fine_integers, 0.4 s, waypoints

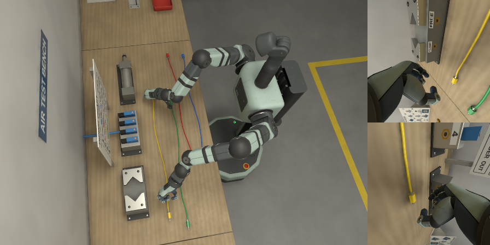R 577 -180 50, -13 -68 -72, 98 0 -17, 16, tips 14 19 91, 14 60 91, 5 37 63, -8 34 56. L 573 450 117, -12 63 -77, -99 1 16, 16, tips 14 -19 91, 14 -60 91, 5 -37 63, -8 -34 56. Base. Camera 620 645 1522, -12 -38 -92, -98 17 6
57728,-18010,5030,17728,18909,-8854,1628,1366,1927,9051,1401,5970,9142,494,3660,6264,-842,3396,5556,57276,44991,11686,-18145,19374,8115,1632,1365,-1925,9050,1401,-5972,9142,496,-3662,6264,-834,-3395,5571,0,0,0

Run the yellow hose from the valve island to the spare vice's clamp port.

57728,-18010,4630,17786,18928,-8772,1647,1402,1926,9043,1401,5985,9148,542,3663,6263,-765,3401,5569,57540,49511,6186,-17690,19029,8789,1649,1402,-1925,9043,1401,-5986,9147,545,-3666,6262,-834,-3397,5543,47,-40,-9
